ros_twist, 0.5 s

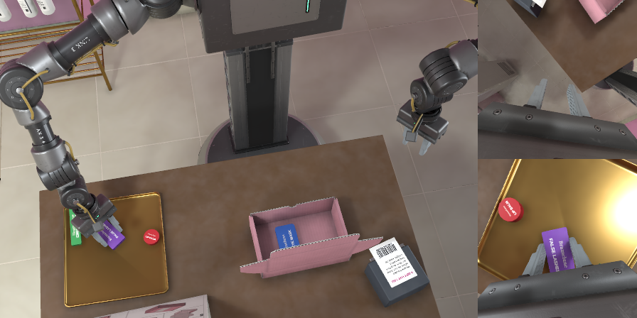R 420 -530 820, 29 22 -93, 60 -80 0, 46. L 425 301 1034, 13 0 -99, -81 -57 -11, 40. Base. Camera 1062 -228 2391, -45 5 -89, 19 98 -4

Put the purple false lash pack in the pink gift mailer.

right_twist: {linear: {x: 0.000, y: 0.004, z: 0.068}, angular: {x: 0.00, y: 0.00, z: 0.00}}
right_gripper: {position: 0.036}
left_twist: {linear: {x: 0.000, y: 0.000, z: 0.000}, angular: {x: 0.00, y: 0.00, z: 0.00}}
left_gripper: {position: 0.040}
cmd_vel: {linear: {x: 0.000, y: 0.000}, angular: {z: 0.000}}
